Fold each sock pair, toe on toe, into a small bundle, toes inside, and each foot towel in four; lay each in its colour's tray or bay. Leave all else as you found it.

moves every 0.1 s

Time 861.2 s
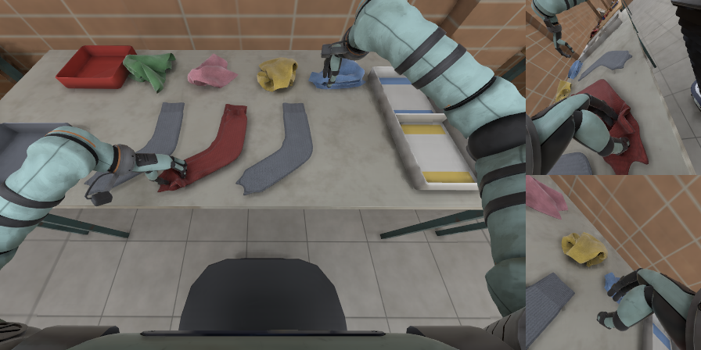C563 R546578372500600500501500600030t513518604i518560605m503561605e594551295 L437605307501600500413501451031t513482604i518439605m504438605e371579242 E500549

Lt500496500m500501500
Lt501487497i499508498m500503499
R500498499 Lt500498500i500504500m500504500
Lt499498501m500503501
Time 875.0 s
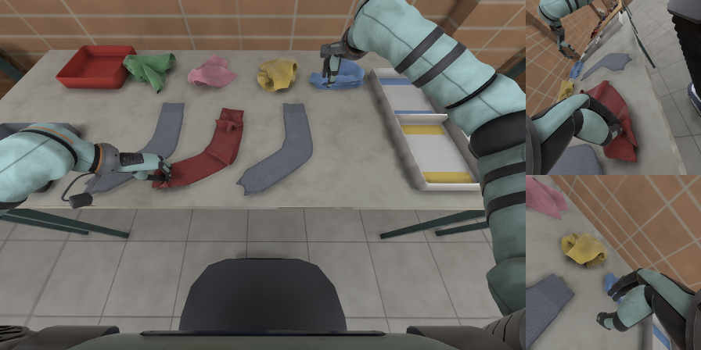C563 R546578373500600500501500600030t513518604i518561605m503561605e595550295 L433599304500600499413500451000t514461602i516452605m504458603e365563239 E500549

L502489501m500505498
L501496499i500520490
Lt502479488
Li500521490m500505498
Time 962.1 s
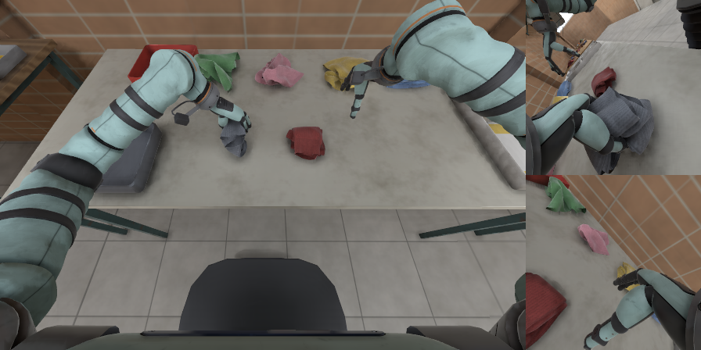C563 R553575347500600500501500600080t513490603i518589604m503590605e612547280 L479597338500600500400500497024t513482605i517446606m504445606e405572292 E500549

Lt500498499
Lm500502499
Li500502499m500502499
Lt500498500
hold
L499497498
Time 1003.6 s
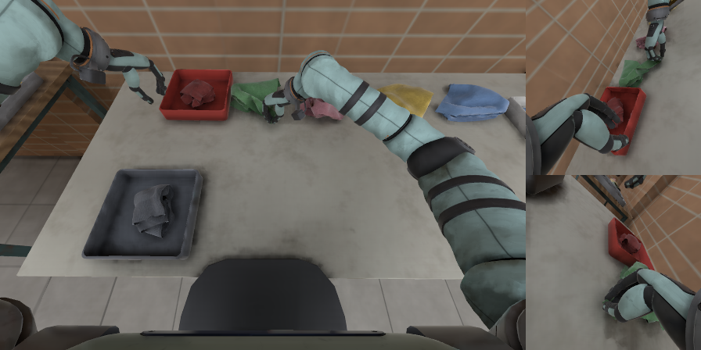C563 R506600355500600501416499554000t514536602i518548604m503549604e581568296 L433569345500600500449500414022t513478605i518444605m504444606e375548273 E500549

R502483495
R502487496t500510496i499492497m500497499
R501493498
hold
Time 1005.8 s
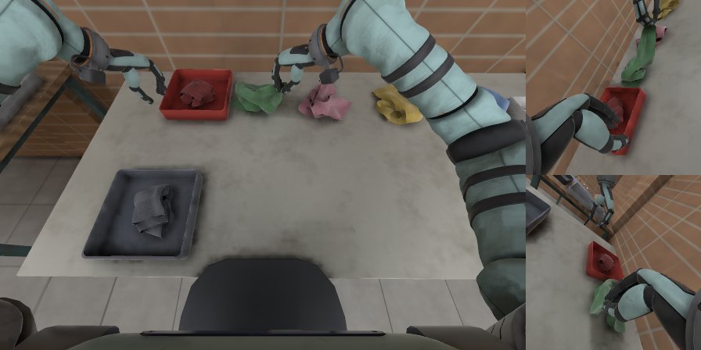C563 R511570350489599508419486557000t514536603i517548604m503548604e592555295 L433569345500600500449500414022t513478605i518444605m504444606e375548273 E500549

R510464492505502506500
R514464492506502508500 L500498499
R515465491507503509500
R515465490507503509500e515500490
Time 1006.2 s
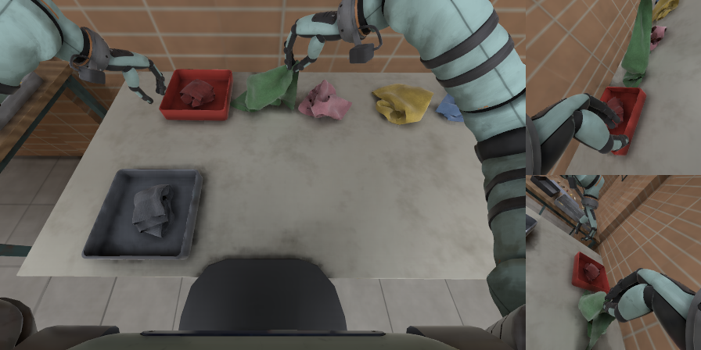C563 R516552347477596519424471558000t513536602i517548604m503548604e599551292 L433569345500600500449500414022t513478605i518444605m504444606e375548273 E500549

R514466489506502509500
R513466490506502509500
R514466490507503509500
R515466491507503509500
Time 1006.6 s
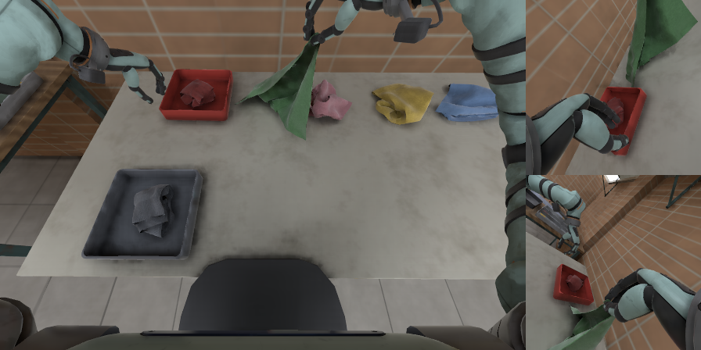C563 R521537343466589530432455557000t513536602i517548604m503549604e605550287 L433569345500600500449500414022t513478605i518444605m504444606e375548273 E500549

R513468492506501508500
R509472494505500507500
R507475496505500506500
R508475496505500505500
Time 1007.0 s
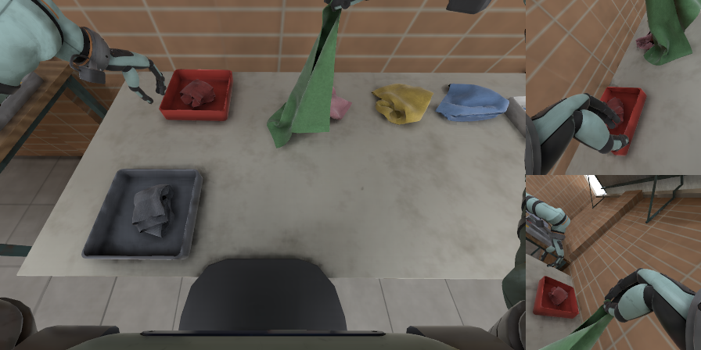C563 R525525341458583537437444554000t513536602i517548604m503549604e609548284 L433569345500600500449500414022t513478605i518444605m504444606e375548273 E500549

R508473494505500506500
R508474493504500506500e500500500
R505483496
R501494498501500501500
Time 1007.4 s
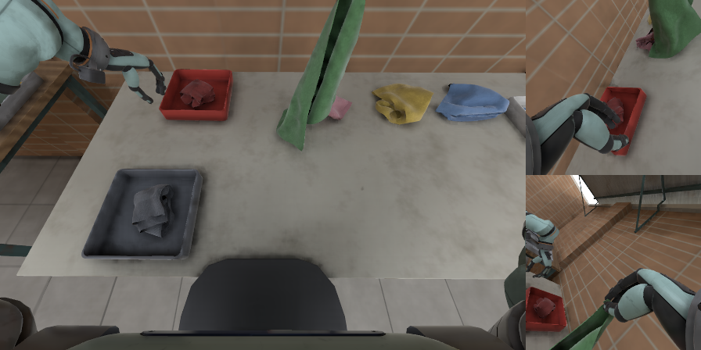C563 R529514339451577542442436550000t513536602i517548604m503549604e609546283 L433569345500600500449500414022t513478605i518444605m504444606e375548273 E500549

hold
R500499499
hold
hold
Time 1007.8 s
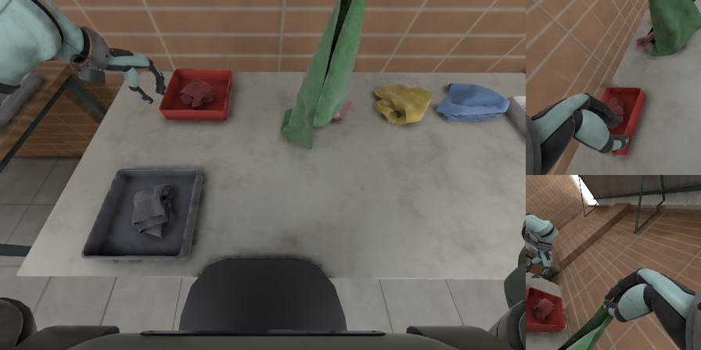C563 R528514339451576542442435550000t513536602i517548604m503549604e609546283 L433569345500600500449500414022t513478605i518444605m504444606e375548273 E500549

hold
hold
hold
hold
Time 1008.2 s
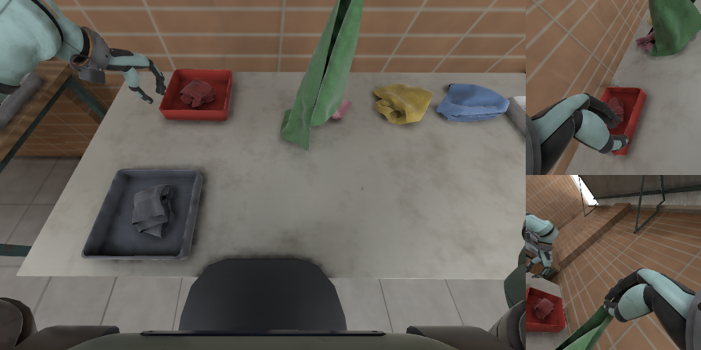C563 R528514339451576542442435550000t513536602i517548604m503549604e609546283 L433569345500600500449500414022t513478605i518444605m504444606e375548273 E500549

hold
hold
hold
hold
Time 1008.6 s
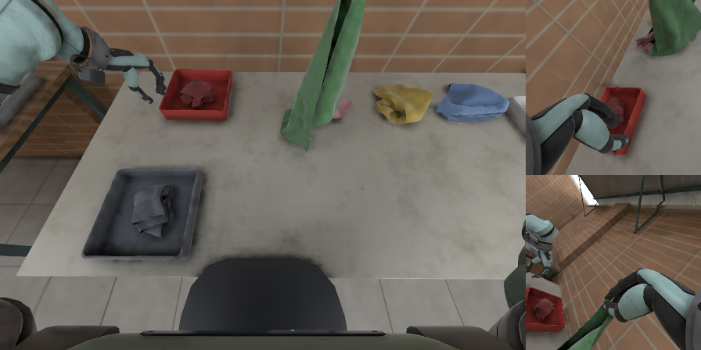C563 R528514339451576542442435550000t513536602i517548604m503549604e609546283 L433569345500600500449500414022t513478605i518444605m504444606e375548273 E500549

hold
hold
hold
hold
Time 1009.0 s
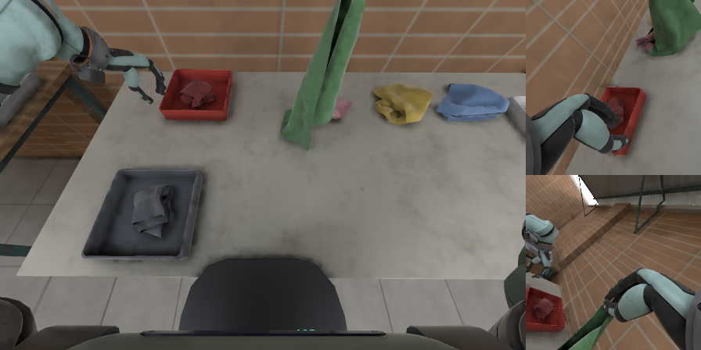C563 R528514339451576542442435550000t513536602i517548604m503549604e609546283 L433569345500600500449500414022t513478605i518444605m504444606e375548273 E500549

hold
hold
hold
hold
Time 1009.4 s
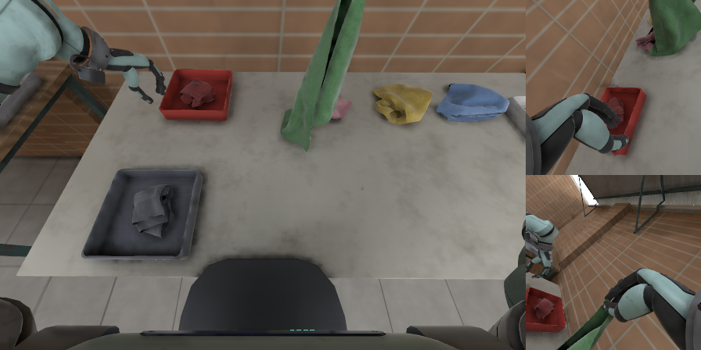C563 R528514339451576542442435550000t513536602i517548604m503549604e609546283 L433569345500600500449500414022t513478605i518444605m504444606e375548273 E500549

hold
hold
hold
hold
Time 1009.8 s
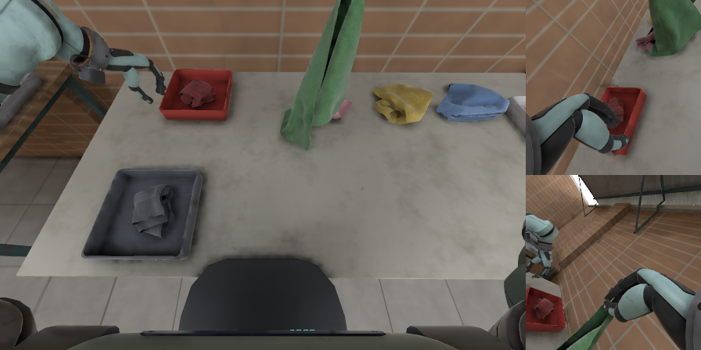C563 R528514339451576542442435550000t513536602i517548604m503549604e609546283 L433569345500600500449500414022t513478605i518444605m504444606e375548273 E500549

hold
hold
hold
hold
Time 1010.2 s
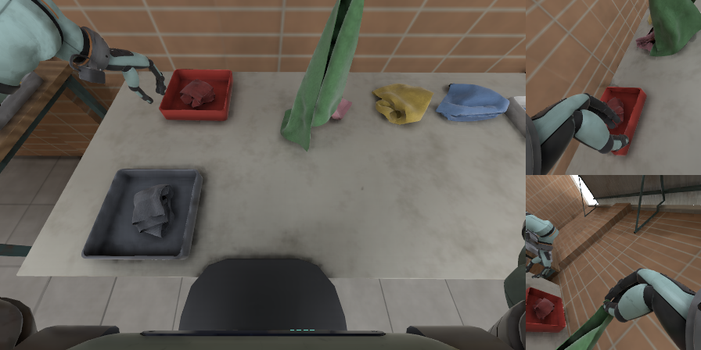C563 R528514339451576542442435550000t513536602i517548604m503549604e609546283 L433569345500600500449500414022t513478605i518444605m504444606e375548273 E500549

hold
R513510491498500497500 L509499495500502500500
R526522484495500494500 L518500491500503500500
R530526482494500493500 L522500489500503500500
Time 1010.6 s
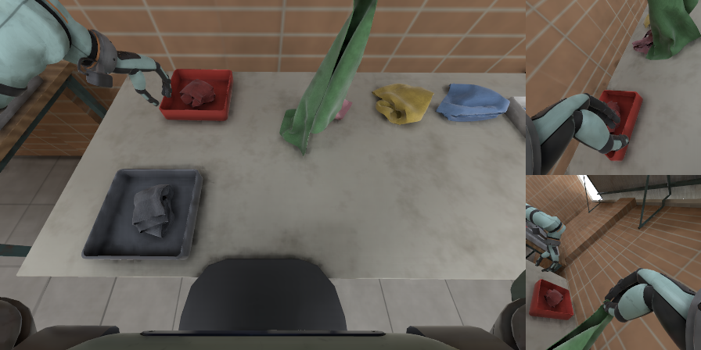C563 R536521335456581539439441553000t513536602i517548604m503549604e615547277 L438570343500600500447500415022t513478605i518444605m504444606e376548274 E500549

R529526483494500493500 L521500489500503500500
R529526484494500493500 L520500490500503500500
R530525485494500493500 L520500491500503499500
R533525486495499493500e513510473 L520501491500503499500
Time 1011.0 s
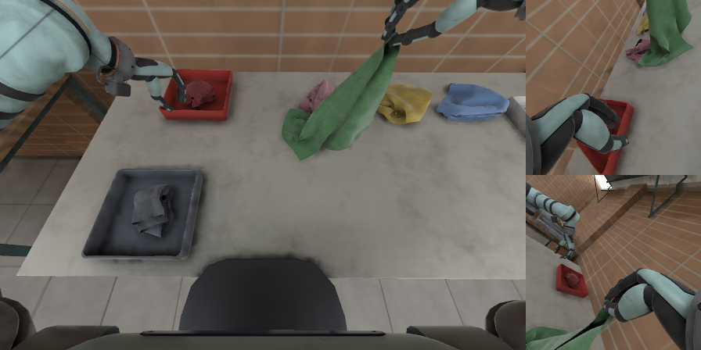C563 R549533328464588532434452557000t513536602i517548604m503548604e623550264 L447571339500600500443500418022t513478605i518444605m504444606e378549277 E500549

R534526487495499494500 L520502492500503500500
R533528486494500494500 L520501492500503500500
R533528485494500493500 L520501492500503500500
R533527484494500493500 L520501491500503500500e510508510
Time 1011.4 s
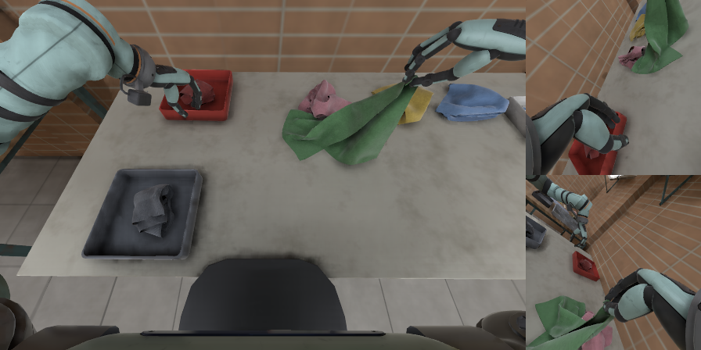C563 R562545323470592525430461560000t513536602i517548604m503548604e627555251 L455572336500600500440500420022t513478605i518444605m504444606e381550281 E500549

R533526485494500493500 L520501491500503500500
R530526487494500493500e503510481 L520501491500503500500
R527525490494500493500e502509485 L520501492500503499500
R527525492495500493500e501506487 L519501492500503499500
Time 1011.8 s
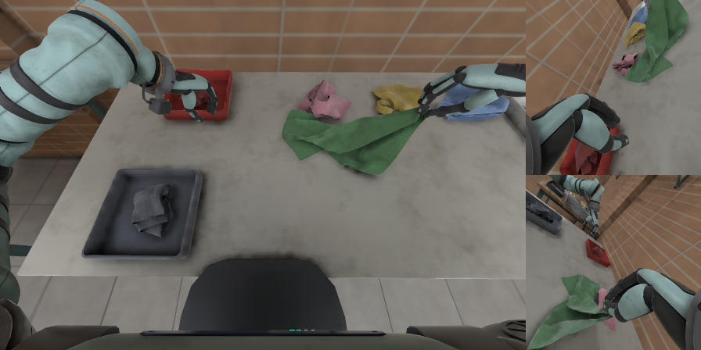C563 R577559317480597517427474563000t513536602i517548604m503548604e629560241 L465573332500600500436500423022t513478605i518444605m504444606e386552285 E500549

R527524491495500493500e501504486 L518501491500504500500
R527524490494500493500e501504487 L518501491500504500500
R527525490494500493500 L520501490500503500500
R526527490494500493500 L521501490500503500500
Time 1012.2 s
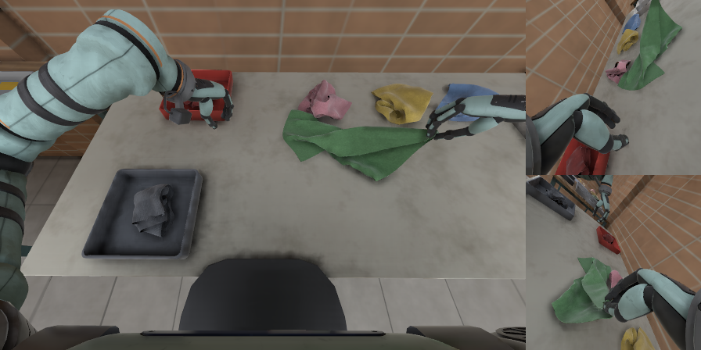C563 R590571313490599508425487565000t513536602i517548604m503548604e629564234 L474574329499600500432500427022t513478605i518444605m504444606e391553290 E500549

R524527490495500493500 L521500491500503500500
R523526491495500493500 L520499491500503499500
R521524492495500493500 L518499491500503499500
R513513495497500495500 L510499494
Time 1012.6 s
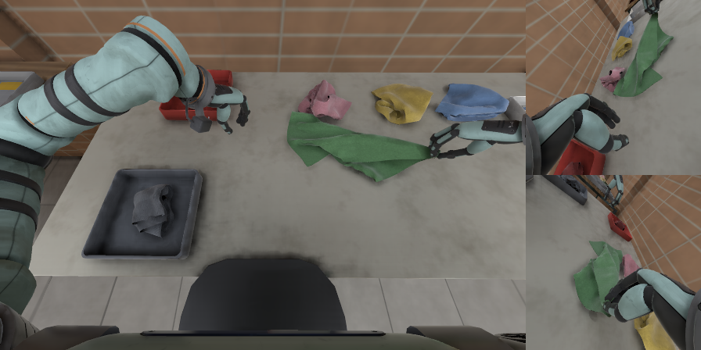C563 R600583309499600501424498565000t513536602i517548604m503548604e629566229 L482575325500600500429500430022t513478605i518444605m504444606e396554294 E500549

R503502497
hold
R498498499
hold
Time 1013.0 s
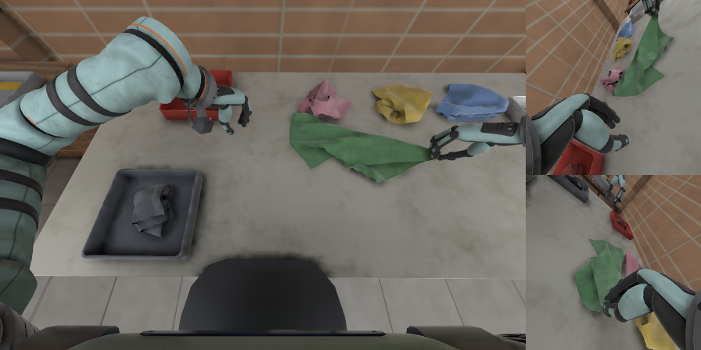C563 R600583309500600501424499565000t513536602i517548604m503548604e629566228 L483575325500600500429500430022t513478605i518444605m504444606e397554294 E500549

L500499499
hold
R498498500
hold
